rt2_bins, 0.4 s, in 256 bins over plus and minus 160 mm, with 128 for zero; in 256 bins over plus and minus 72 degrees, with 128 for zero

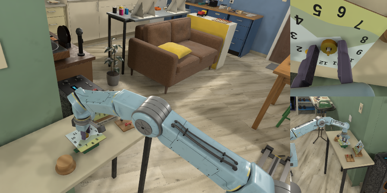R 743 145 69, 0 0 -100, -52 85 0, 33. Base. Camera 156 480 729, 53 -65 -55, -73 -68 10

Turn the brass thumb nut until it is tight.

0 123 119 128 128 128 212 139 128 128 128
